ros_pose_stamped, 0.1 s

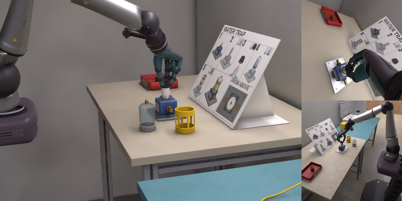R 582 1 114, 0 1 -100, 77 64 0, 19, tips 16 29 124, 24 62 125, 4 64 125, -10 43 56, -22 42 51. Base. Camera 137 -1566 494, 23 94 -26, 97 -25 -3
pose: {position: {x: 0.5819, y: 0.0011, z: 0.1141}, orientation: {x: -0.423, y: -0.906, z: -0.001, w: 0.003}}
gripper: {position: 0.0192}
thumb: {thumb_x: 0.0163, thumb_y: 0.0288, thumb_z: 0.1240}
index: {index_x: 0.0243, index_y: 0.0622, index_z: 0.1255}
middle: {middle_x: 0.0044, middle_y: 0.0639, middle_z: 0.1254}
ring: {ring_x: -0.0101, ring_y: 0.0433, ring_z: 0.0556}
little: {little_x: -0.0219, little_y: 0.0422, little_z: 0.0506}
base: {forward: 0.0000, left: 0.0000, turn_left: 0.000}

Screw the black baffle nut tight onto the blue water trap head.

pose: {position: {x: 0.5817, y: 0.0012, z: 0.1139}, orientation: {x: -0.565, y: -0.825, z: 0.004, w: 0.000}}
gripper: {position: 0.0045}
thumb: {thumb_x: 0.0206, thumb_y: 0.0584, thumb_z: 0.1121}
index: {index_x: 0.0210, index_y: 0.0470, index_z: 0.1201}
middle: {middle_x: 0.0057, middle_y: 0.0472, middle_z: 0.1177}
ring: {ring_x: -0.0103, ring_y: 0.0427, ring_z: 0.0558}
little: {little_x: -0.0215, little_y: 0.0421, little_z: 0.0505}
